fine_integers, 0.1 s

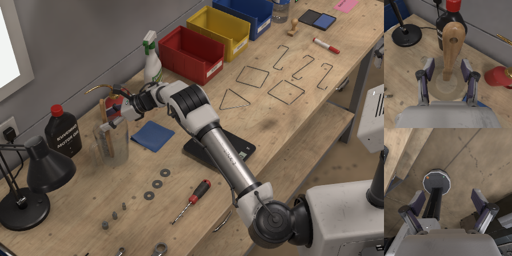R 565 -246 412, 0 0 -100, 0 -100 0, 96. L 687 651 185, 15 83 -54, 98 -18 0, 58. Camera -672 536 1479, 70 -9 -71, -14 -99 -1
56498,-24627,41180,31400,0,-49,9600,68706,65132,18487,-17842,-14913,-9712,5837

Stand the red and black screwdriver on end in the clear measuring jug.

56372,-24705,41228,31416,0,-17,9600,68611,65059,18615,-17847,-14924,-9721,5838
